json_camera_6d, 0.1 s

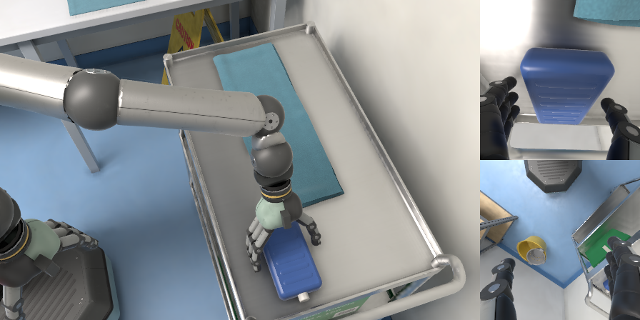R -291 178 709, 0 51 86, 46 -76 45, 126, tips 0 -75 145, 23 74 147, 0 74 147, -23 74 147. L 94 185 969, 15 82 54, 96 -26 12, 119, tips 0 69 145, 23 -68 147, 0 -68 147, -23 -67 147. Camera 1812, -1 -51 -86
{"right": {"position": [-0.291, 0.178, 0.709], "rotation": [-0.886, -0.395, 0.240, 0.463, -0.761, 0.454], "gripper": 0.126, "thumb": [0.000, -0.075, 0.145], "index": [0.023, 0.074, 0.147], "middle": [0.000, 0.074, 0.147], "ring": [-0.023, 0.074, 0.147]}, "left": {"position": [0.094, 0.185, 0.969], "rotation": [-0.246, -0.501, 0.830, 0.957, -0.262, 0.125], "gripper": 0.119, "thumb": [0.000, 0.069, 0.145], "index": [0.023, -0.068, 0.147], "middle": [0.000, -0.068, 0.147], "ring": [-0.023, -0.067, 0.147]}}

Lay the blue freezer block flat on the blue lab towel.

{"right": {"position": [-0.291, 0.178, 0.709], "rotation": [-0.886, -0.395, 0.241, 0.463, -0.762, 0.453], "gripper": 0.126, "thumb": [0.000, -0.075, 0.145], "index": [0.023, 0.074, 0.147], "middle": [0.000, 0.074, 0.147], "ring": [-0.023, 0.074, 0.147]}, "left": {"position": [0.094, 0.186, 0.970], "rotation": [-0.246, -0.501, 0.830, 0.957, -0.261, 0.125], "gripper": 0.116, "thumb": [0.000, 0.066, 0.145], "index": [0.023, -0.065, 0.147], "middle": [0.000, -0.065, 0.147], "ring": [-0.023, -0.065, 0.147]}}
